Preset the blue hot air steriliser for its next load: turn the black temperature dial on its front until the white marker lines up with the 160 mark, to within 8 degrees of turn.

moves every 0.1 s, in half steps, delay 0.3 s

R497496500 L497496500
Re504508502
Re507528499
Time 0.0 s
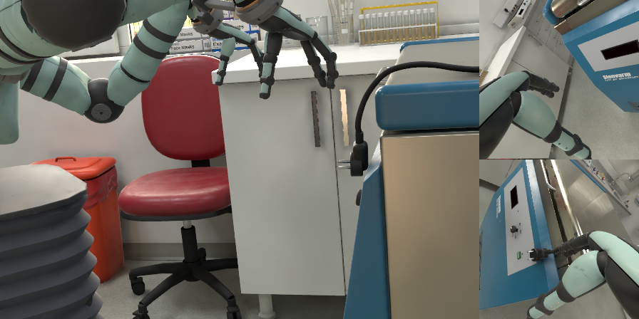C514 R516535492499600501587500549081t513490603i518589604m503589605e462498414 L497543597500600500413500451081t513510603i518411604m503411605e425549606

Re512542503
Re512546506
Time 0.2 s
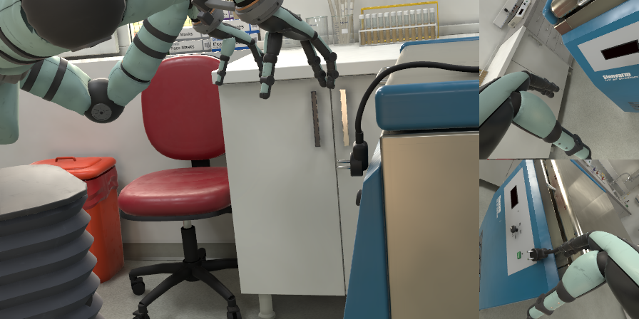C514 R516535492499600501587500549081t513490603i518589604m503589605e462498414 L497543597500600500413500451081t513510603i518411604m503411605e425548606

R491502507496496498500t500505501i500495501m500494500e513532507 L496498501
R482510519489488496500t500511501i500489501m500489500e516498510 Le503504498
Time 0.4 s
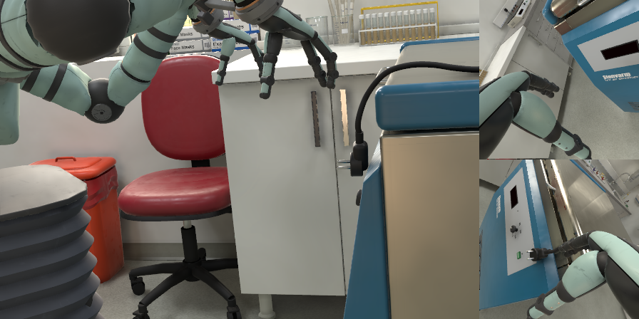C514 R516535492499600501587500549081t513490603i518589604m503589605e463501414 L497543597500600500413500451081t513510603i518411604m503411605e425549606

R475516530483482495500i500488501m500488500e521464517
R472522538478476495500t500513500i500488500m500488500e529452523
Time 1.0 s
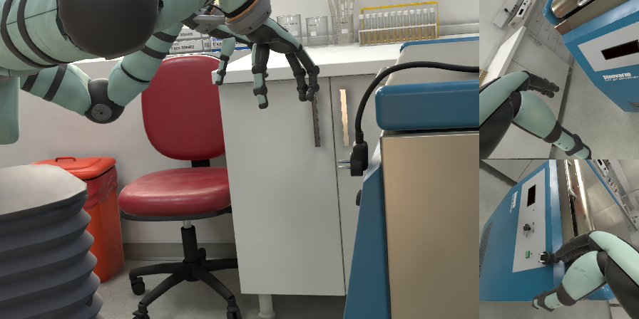C514 R511540499504599486578505562060t513503605i518575606m503576605e469501418 L497543597500600500413500451081t513510603i518411604m503411605e425549606

R480530542477472493500t500504500i500497500
R483528542477472493500t500499500i500499500m500498500
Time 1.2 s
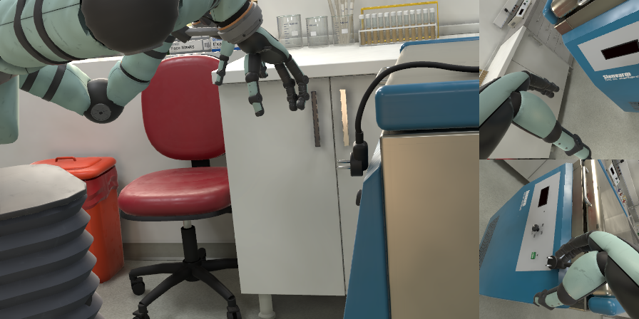C514 R509543502509597477572509569055t513507605i518573606m503575605e474501422 L497543597500600500413500451081t513510603i518411604m503411605e425549606

R484528541474472493500m500499500
R487528538474472493500i500501500
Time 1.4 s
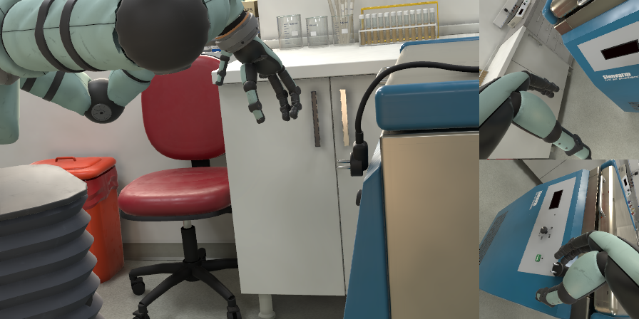C514 R507547507514594469565515575050t513508605i518571606m503572605e480507427 L497543597500600500413500451081t513510603i518411604m503411605e425549606

R492530537477472493500
R494530538477472493500
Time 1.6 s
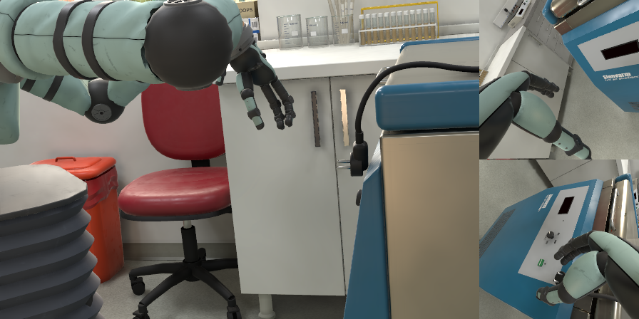C514 R506550511520591462557521580048t513510605i518570606m503571605e485512434 L497543597500600500413500451081t513510603i518411604m503411605e425549606

R496530537475472494500
R497530535477472493500
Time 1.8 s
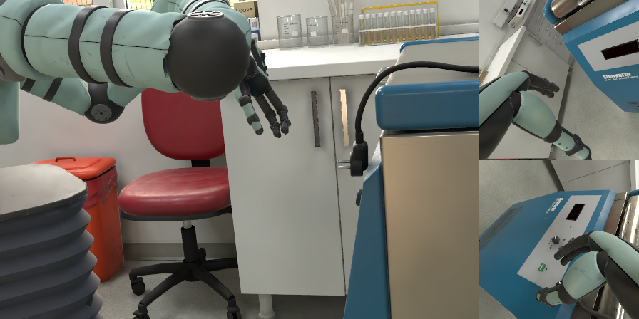C514 R505554515526586456548528583049t513508605i518570606m504571605e489516440 L497543597500600500413500451081t513510603i518411604m503411605e425549606

R501530533475472492500
R502530532475472492500
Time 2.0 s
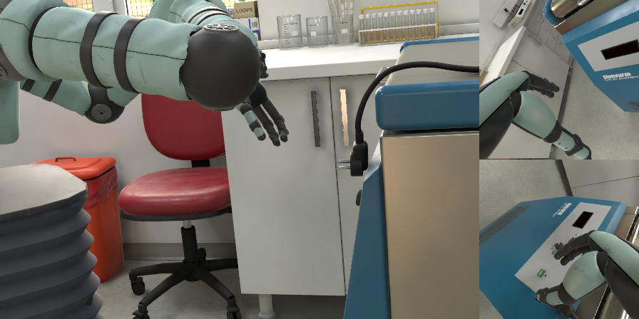C514 R505558519533581451540534585050t513508605i518570606m504571605e492520446 L497543597500600500413500451081t513510603i518411604m503411605e425549606

R504530530477472493500
R505530529475472494500
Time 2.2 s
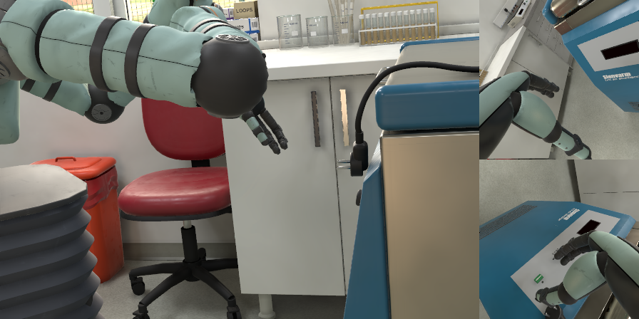C514 R506561522541575448532542585050t513508605i518570606m504571605e493524452 L497543597500600500413500451081t513510603i518411604m503411605e425549606

R510528528474472493500e498534542
R512528528475472492500
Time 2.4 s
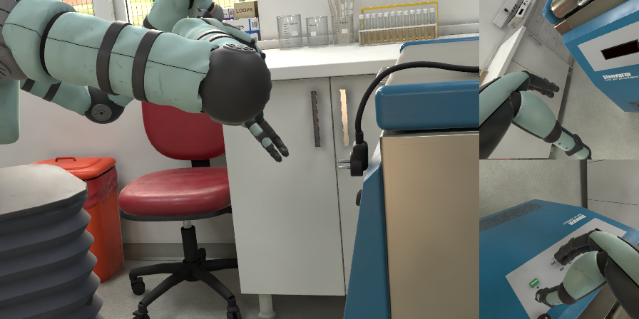C514 R507565526549569446524549584050t513508605i518570606m504571605e494527458 L497543597500600500413500451081t513510603i518411604m503411605e425549606

R513530526477472493500
R514528524477472493500
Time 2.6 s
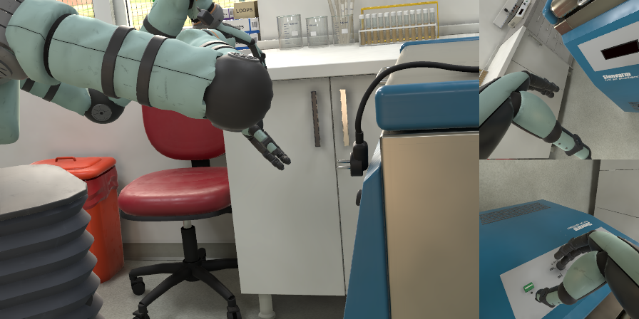C514 R508568529556562445517557581050t513508605i518570606m504571605e495530462 L497543597500600500413500451081t513510603i518411604m503411605e425549606

R517528522475472492500
R519528521475472492500
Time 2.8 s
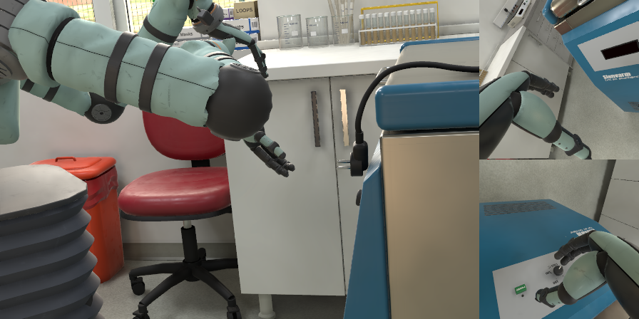C514 R510572532563555446510564576050t513508605i518571606m504571605e494534467 L497543597500600500413500451081t513510603i518411604m503411605e425549606

R521528519477472493500
R524526517475472494500
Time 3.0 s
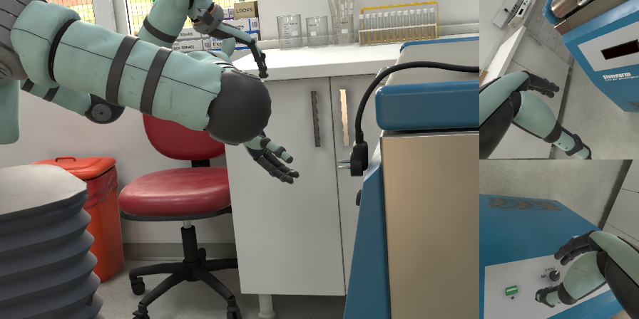C514 R513575534570548448504571571050t513508605i518571606m504571605e494536470 L497543597500600500413500451081t513510603i518411604m503411605e425549606

R524526514474472493500
R526526513475472492500
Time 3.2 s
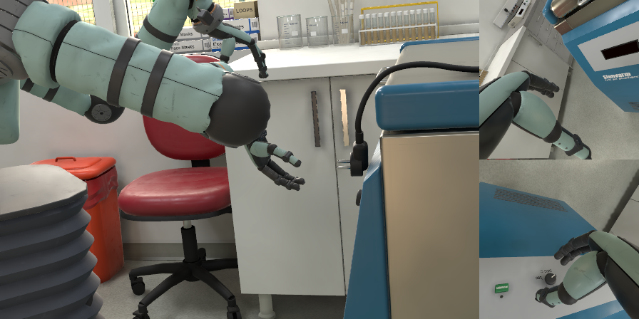C514 R515578537577541451499577564050t513508605i518571606m504571605e494537473 L497543597500600500413500451081t513510603i518411604m503411605e425549606

R528524513477472493500
R530524509477472493500
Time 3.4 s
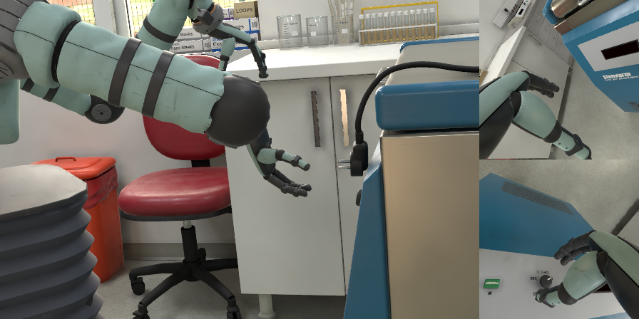C514 R519581539583535456494583555050t513508605i518571606m504571605e494538475 L497543597500600500413500451081t513510603i518411604m503411605e425549606

R528522506478476495500
R521516504483482495500
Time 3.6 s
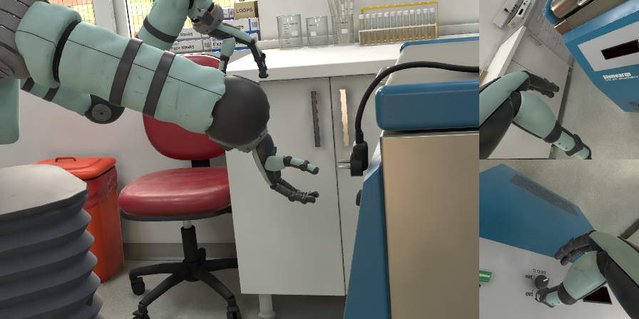C514 R522585540588529462491588546050t513508605i518571606m504571605e494538477 L497543597500600500413500451081t513510603i518411604m503411605e425549606

R512506503490488497500
R504500502
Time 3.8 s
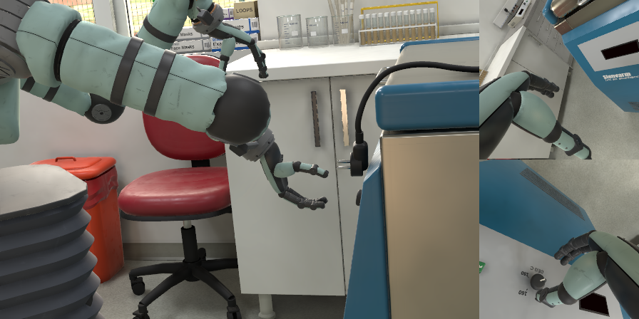C514 R526587541592523468490592537050t513508605i518571606m504571605e494538478 L497543597500600500413500451081t513510603i518411604m503411605e425549606

hold
hold
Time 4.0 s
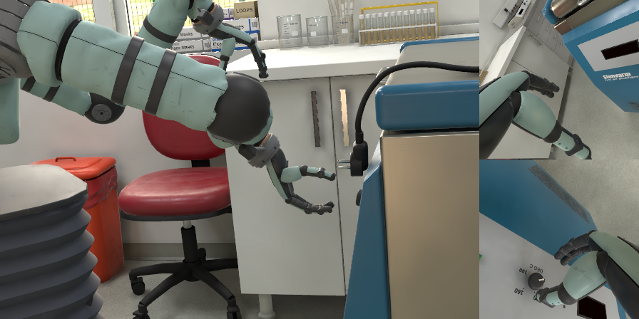C514 R528589542594520473489594531050t513508605i518571606m504571605e494538479 L497543597500600500413500451081t513510603i518411604m503411605e425549606

hold
hold
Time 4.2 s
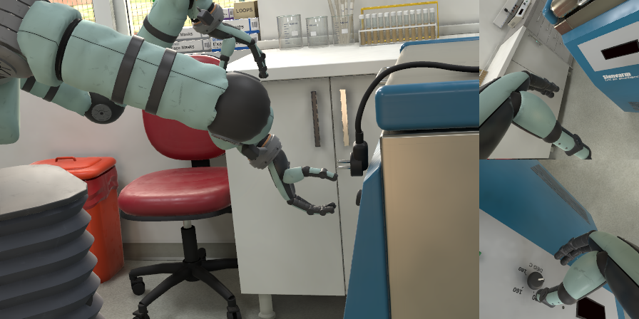C514 R529589542594520474488595530050t513508605i518571606m504571605e494538480 L497543597500600500413500451081t513510603i518411604m503411605e425549606

R494494499
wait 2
R497496500
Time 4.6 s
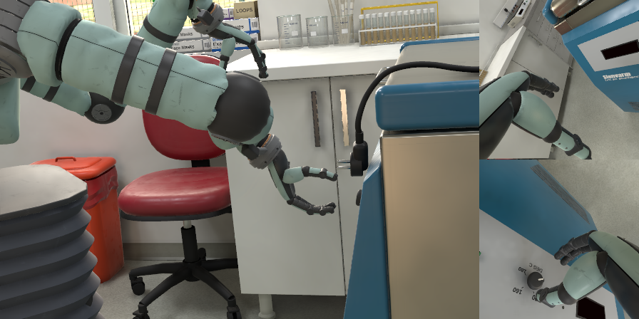C514 R529589542594520474488595530050t513508605i518571606m504571605e494538480 L497543597500600500413500451081t513510603i518411604m503411605e425549606

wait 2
R516502495t500505500i500496500m500495500
R535508490500498500500
R540508489i500496500m500495500
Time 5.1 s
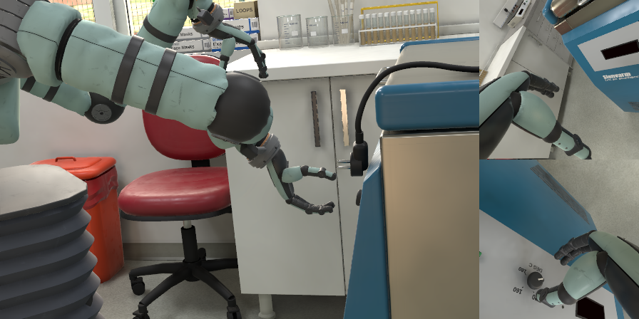C514 R528589542594520474488595530050t513508605i518571606m504571605e494538479 L497543597500600500413500451081t513510603i518411604m503411605e425549606

R535506490t500504500i500495500m500495500
R525502493t500504500i500495500m500495500
